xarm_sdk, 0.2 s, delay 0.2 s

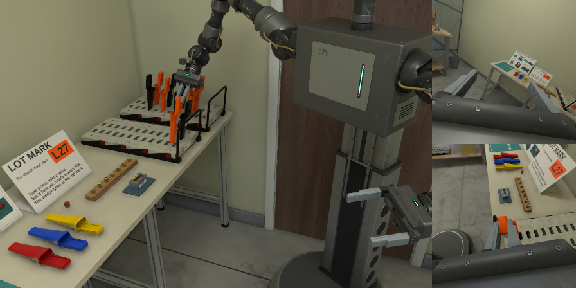R 315 -632 267, 68 24 -69, 48 -85 18, 14. L 468 337 336, 84 -53 -7, -52 -84 16, 110. Base. Camera 1074 658 871, -51 -71 -49, -80 60 -4
right.set_servo_cartesian([315.2, -631.7, 267.0, 165.0, -44.4, 40.1])
right.set_gripper_position(112)
left.set_servo_cartesian([468.5, 337.0, 335.7, 113.3, -79.7, 34.9])
left.set_gripper_position(850)
base.move(0.0, 0.0, 0.0)

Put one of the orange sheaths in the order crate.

right.set_servo_cartesian([309.6, -623.2, 251.4, 165.1, -44.4, 40.1])
right.set_gripper_position(75)
left.set_servo_cartesian([468.3, 336.9, 335.8, 113.2, -79.7, 34.9])
